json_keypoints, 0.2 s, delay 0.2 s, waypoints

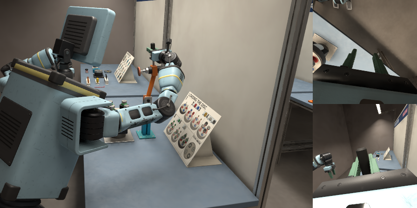R 673 21 517, 25 96 16, 96 -26 10, 24. L 389 424 254, 0 -1 -100, 13 99 -1, 48. Base. Camera -477 -1002 719, 73 61 -32, 65 -75 6
{"right": {"points": [643.2, -93.9, 498.1, 651.7, 26.6, 515.1, 693.6, 15.0, 519.6]}, "left": {"points": [388.3, 425.1, 374.4, 393.1, 458.2, 254.2, 384.3, 390.4, 254.6]}, "base": [0.0, 0.0, 0.000]}

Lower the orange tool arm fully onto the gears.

{"right": {"points": [632.7, -86.7, 501.7, 642.4, 33.5, 516.5, 678.5, 24.0, 522.2]}, "left": {"points": [387.5, 425.0, 375.3, 392.5, 458.1, 255.0, 383.7, 390.3, 255.5]}, "base": [0.0, -0.4, 0.000]}
